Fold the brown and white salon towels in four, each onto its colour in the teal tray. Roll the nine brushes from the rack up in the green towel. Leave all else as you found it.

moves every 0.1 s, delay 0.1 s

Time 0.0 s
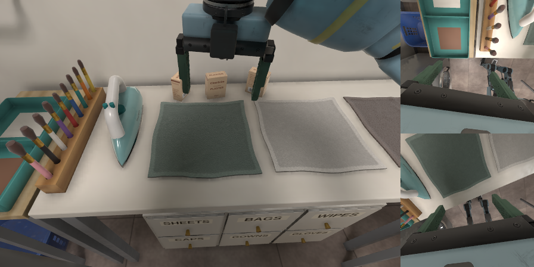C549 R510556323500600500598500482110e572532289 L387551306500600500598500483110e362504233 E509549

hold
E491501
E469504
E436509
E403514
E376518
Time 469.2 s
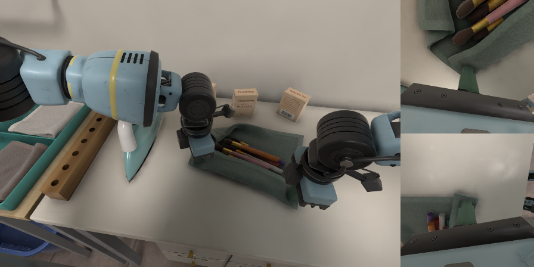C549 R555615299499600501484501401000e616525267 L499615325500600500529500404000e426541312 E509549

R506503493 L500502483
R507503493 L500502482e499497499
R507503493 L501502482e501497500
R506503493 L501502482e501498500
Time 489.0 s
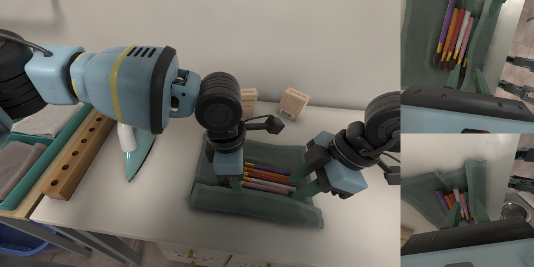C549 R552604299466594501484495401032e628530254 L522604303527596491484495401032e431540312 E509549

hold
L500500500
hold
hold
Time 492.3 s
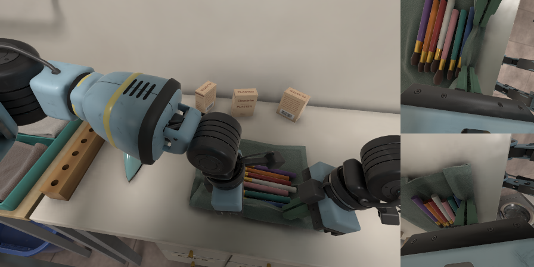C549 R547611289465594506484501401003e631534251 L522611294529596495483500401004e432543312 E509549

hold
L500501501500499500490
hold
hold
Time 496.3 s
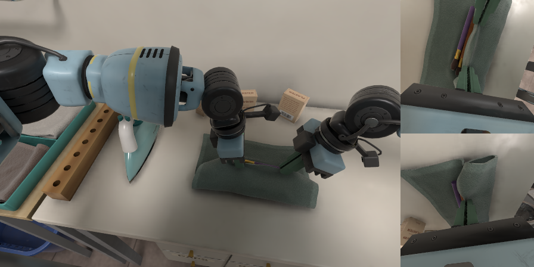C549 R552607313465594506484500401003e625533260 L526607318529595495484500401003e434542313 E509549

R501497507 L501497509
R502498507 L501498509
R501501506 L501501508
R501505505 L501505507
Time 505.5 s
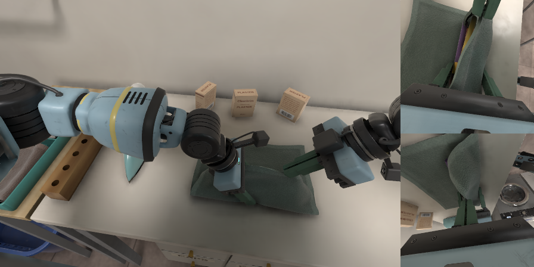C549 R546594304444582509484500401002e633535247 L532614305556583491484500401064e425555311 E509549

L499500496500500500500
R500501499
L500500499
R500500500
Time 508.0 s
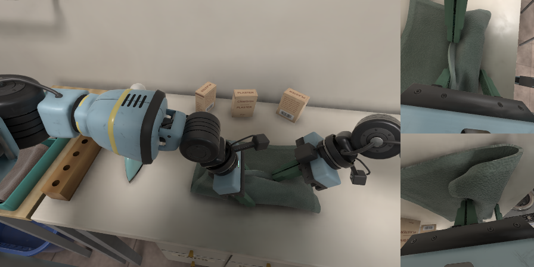C549 R547613312444582509484500401002e630543254 L531615303556583491484500401057e425556311 E509549

R500504498
hold
hold
hold
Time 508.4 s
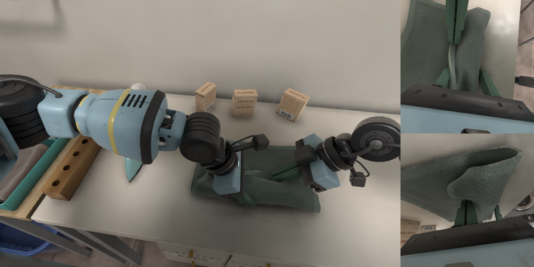C549 R547613311444582510484500401002e630544254 L531615303556583491484500401057e425556311 E509549

hold
hold
hold
hold
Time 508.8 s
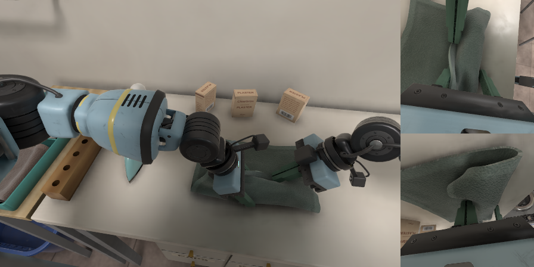C549 R547613311444582510484500401002e630544254 L531615303556583491484500401057e425556311 E509549

hold
hold
hold
hold
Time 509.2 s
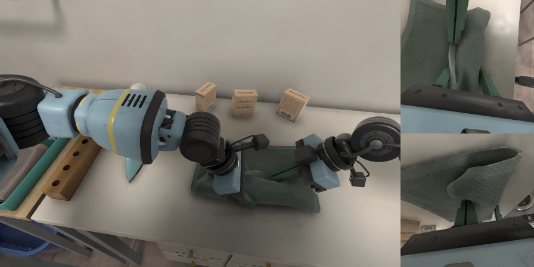C549 R547613311444582510484500401002e630544254 L531615303556583491484500401057e425556311 E509549

hold
R500502499
hold
L500500500500500500518
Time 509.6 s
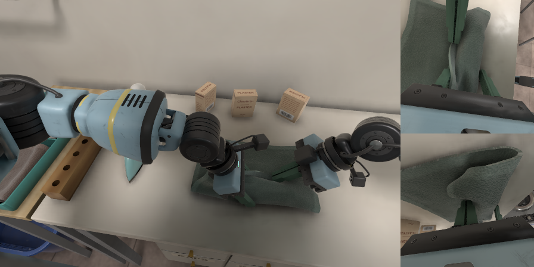C549 R547613311444582510484500401002e630544254 L531615303556583491484500401057e425556311 E509549

L501500505501500500500
L502500510503500500532
L502499510504500500500
L501498508504500499506
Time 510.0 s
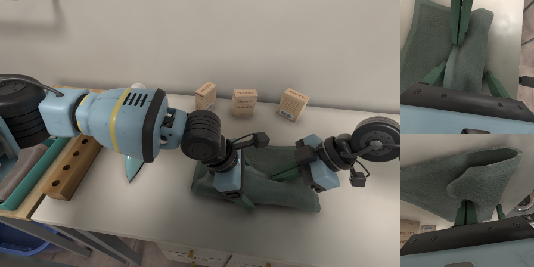C549 R547613311444582510484500401002e630544254 L532615306556583493484502401092e425556311 E509549

L501497506508500498500e499493501
L500496504512500498503
L500494502515500498500
L500493501515500498500
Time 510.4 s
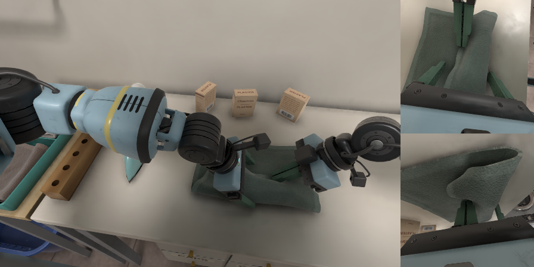C549 R547613311444582510484500401002e630543254 L532613308558582504484516403098e425553311 E509549

L500491499515500498500
L500490498515500498500
L500493498510500498500
L500497499503500499505
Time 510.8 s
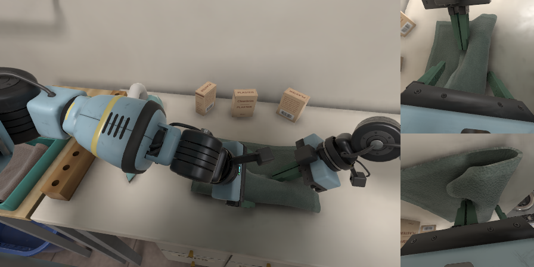C549 R547613311444582510484500401002e630543254 L532609307560577521485538409098e425553311 E509549

hold
L500500501500500500500
hold
L500501500500500500505
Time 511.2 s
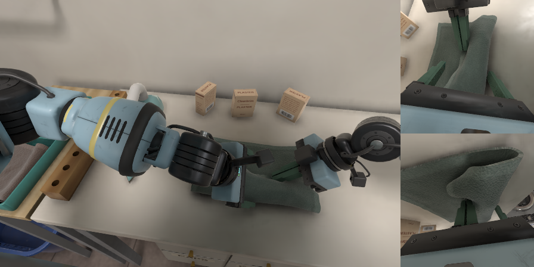C549 R547613311444582510484500401002e630543254 L532609307561576522485539409098e424553311 E509549

L500501500500500500505
hold
L500500500500500500497
hold
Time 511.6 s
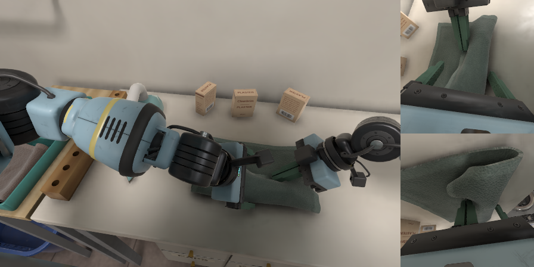C549 R547613311444582510484500401002e630543254 L532609307561576522485539409103e424553311 E509549

hold
hold
L500504499495500501493
L500507498489500502485
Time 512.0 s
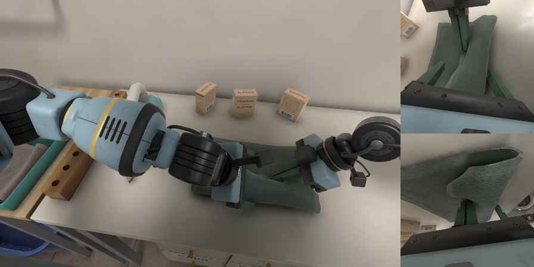C549 R547613311444582510484500401002e630543254 L532609307561576522485538409094e424553311 E509549

L500507498487500502500
L500506498487500502496e502495501
L500505498488500502500e502496501
L500504498490500501495e502499500
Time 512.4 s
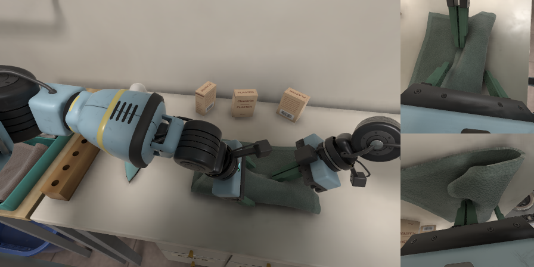C549 R547613311444582510484500401002e630543254 L532612306558581507484519403081e425552311 E509549

L500504498491500501500
L500504498491500502490
R500502499 L500504497491500502500
R500502498 L499503496493500501495
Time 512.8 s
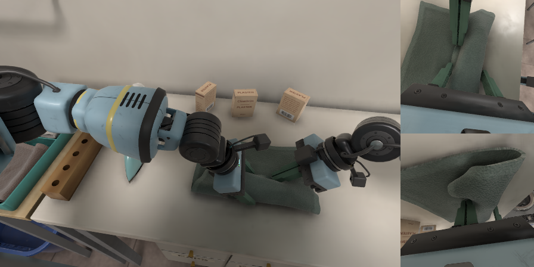C549 R547613311444582510484500401002e630543254 L532614305556583495484505401066e425552312 E509549

R500502497 L499502495496500500500
R500502497 L499501496498500500495
R500502497 L500501496
R500502497 L500501496500500500495
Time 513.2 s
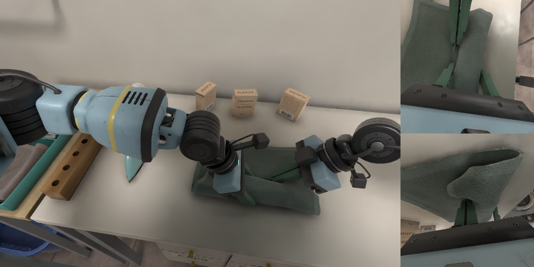C549 R547613310444582510484500401002e630544254 L532614304556582491484500401057e425554311 E509549

R500502497
R500502498 L499501498
hold
R500502499 L500501499
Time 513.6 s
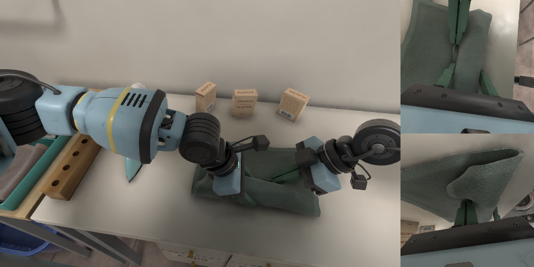C549 R547614310444582510484500401002e630544253 L531614303556582491484500401053e425554311 E509549

hold
R500502499
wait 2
R500502500500500500515
R500502502500500500516
R501502504
R501501504
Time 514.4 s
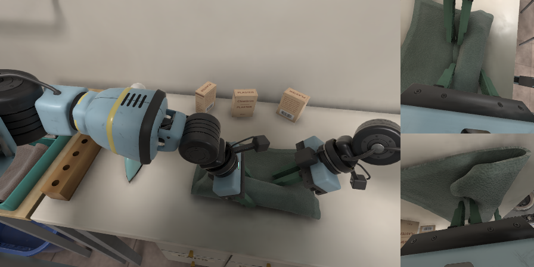C549 R547614310444582510483501401018e630544253 L531614302556582491483500401053e425554311 E509549

R504495506
R506488507
R506486508e500490500
R505487507e499491501 Le501498500
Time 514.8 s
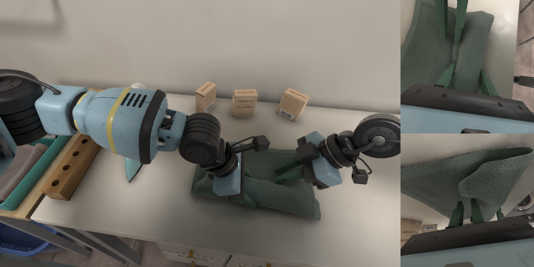C549 R549611312444582510484500401018e630543254 L531614302556582491483500401053e425554311 E509549

R504488506e500495499
R503490505
R501495502
R500498501
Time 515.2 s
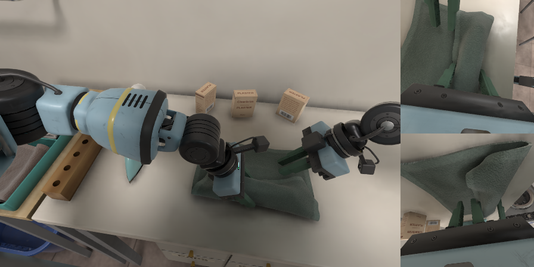C549 R551607315444582510484500401018e630541254 L531615303556582491484500401053e425554312 E509549

hold
hold
R500501511500500500504
R500501522500500500508
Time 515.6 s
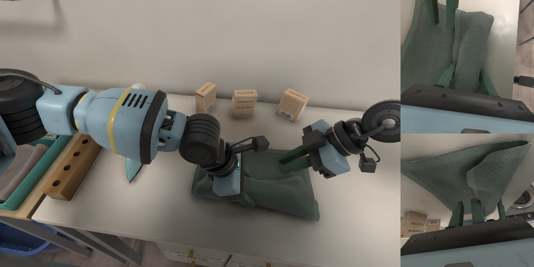C549 R551607316444582510484500401018e630541254 L531615303556582491484500401053e425554312 E509549

R499501526
R498502525
R497506521
R497511517
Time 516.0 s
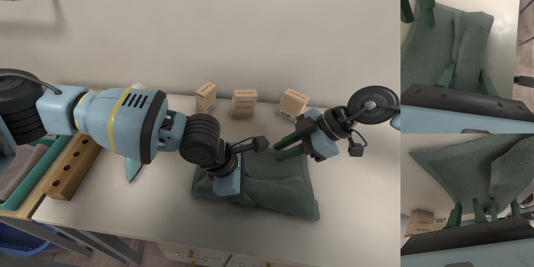C549 R550607327444582509484500401026e625543260 L531615303556582491484500401053e425554312 E509549

R497514514
R496513513
R497512508
R497510503
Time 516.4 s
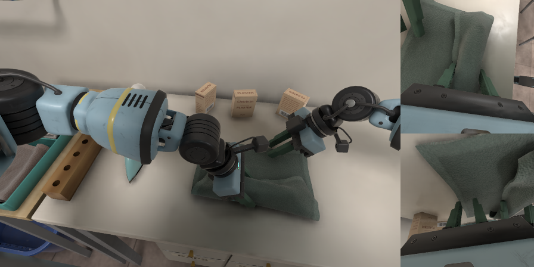C549 R549613333444582509484500401026e621546265 L531615303556582491484500401053e425554312 E509549

R498509500
R498508500500500499497
R499505500
R500503499500500500496
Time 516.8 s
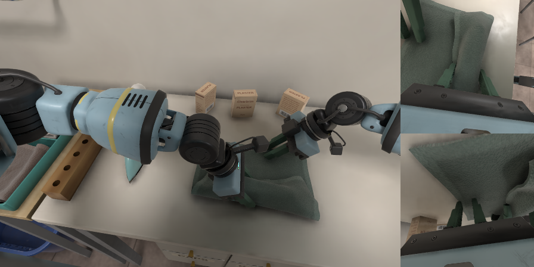C549 R548616333444583510484500401023e620548267 L531615303556582491484500401053e425554312 E509549

R500503498
R500503497500500500497
R500503497
R500503497500500499496
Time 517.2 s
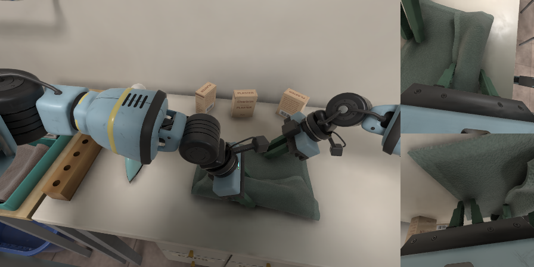C549 R548616332444582510484501401016e620548266 L531615303556582491484500401053e425554312 E509549

hold
R500503497499500500497
hold
R500503497499500500497
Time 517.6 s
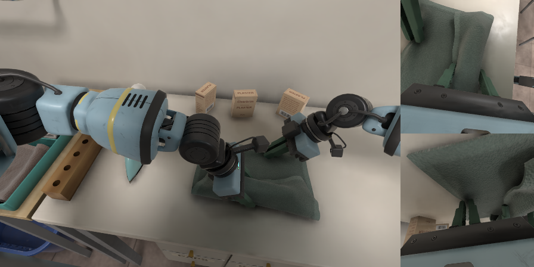C549 R548616332444582510483501401008e620548266 L531615303556582491484500401053e425554312 E509549

R500503497
R500503497500500499504
hold
hold
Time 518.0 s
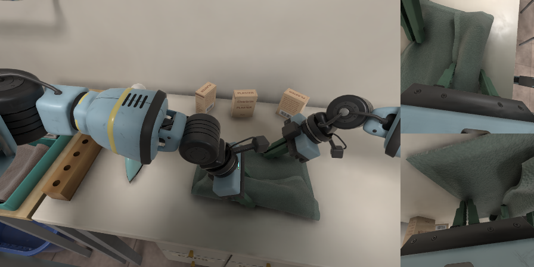C549 R547616331444582510483501401006e621548266 L531615303556582491484500401053e425554312 E509549

hold
R501503499499499500497
hold
hold
hold
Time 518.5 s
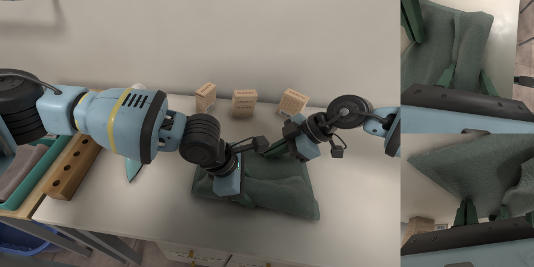C549 R547616331444582510484501401003e621548266 L531615303556582491484500401053e425554312 E509549

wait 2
R501501500
R501498501
R501495503e499494502
R501493504
R500491503
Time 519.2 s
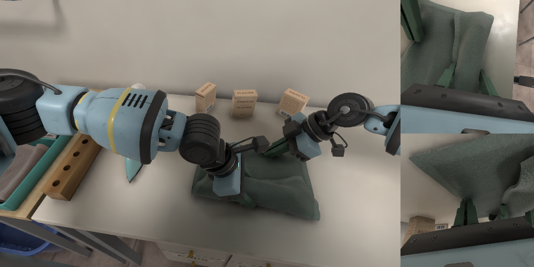C549 R548615331444582509484500401003e620546266 L531615302556582491484500401053e425553311 E509549

R500487501
R499486499
R500485498
R500488498
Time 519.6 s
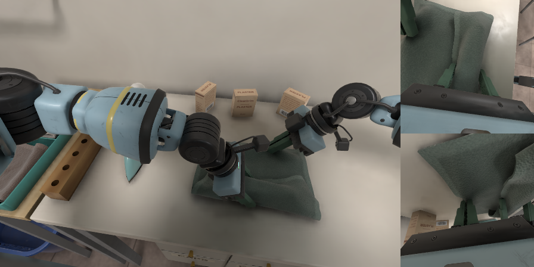C549 R548609331444583509484500401003e621544265 L531614302556582491484500401052e425553311 E509549

hold
hold
hold
hold
R498502503
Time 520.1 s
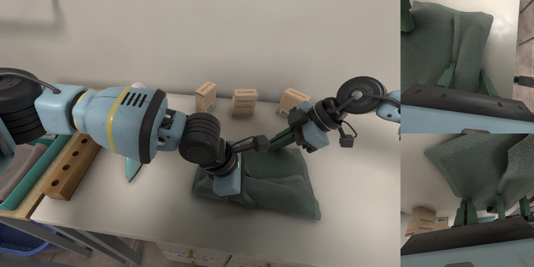C549 R548606331444583509484500401003e621542265 L531614302556582491484500401052e425553311 E509549

R497504506
R496505507
R497504507
R497504506
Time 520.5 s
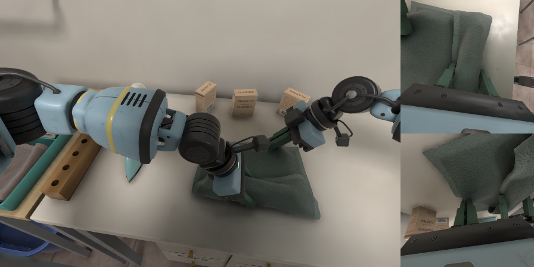C549 R546608333444583509484500401003e620543267 L531614302556582491484500401052e425553311 E509549

R497503505
R497503505
R497503505
R497503504
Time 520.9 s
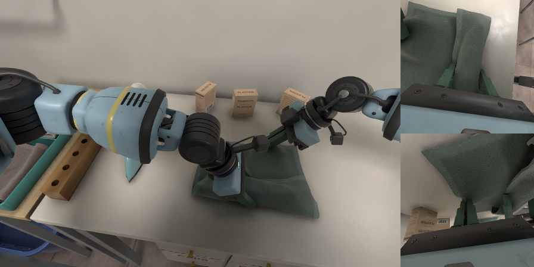C549 R545609335444583509484500401003e618544268 L531614302556582491484500401052e425553311 E509549

R497502504
hold
R499500501
hold
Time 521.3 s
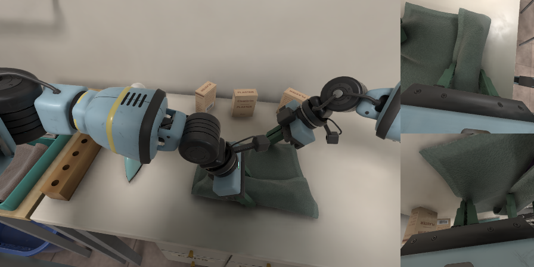C549 R544610336444583509484500401003e616545270 L531614302556582491484500401053e425553311 E509549

hold
R501493498
R502486496
R503483494
R502483492
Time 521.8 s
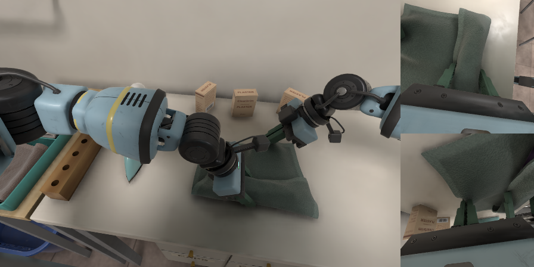C549 R544607335444583509484500401003e617543269 L531614302556582491484500401053e425553311 E509549

R501482490e506487493
R500481489
R499481487
R499483484
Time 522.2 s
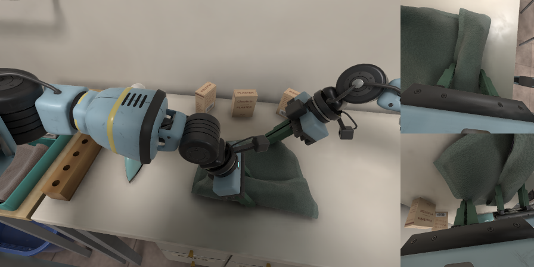C549 R545600331444583509484501401003e620539266 L531615303556582491484500401052e425553312 E509549

R498483483
R498485482
R498487480500500500500
R498489478
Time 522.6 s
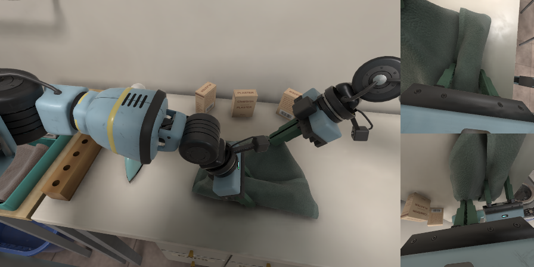C549 R544593324444583509484501401003e624535261 L531615303556582491484500401053e425553312 E509549

R497491477
R497493476e508492487
R497495475
R497496475
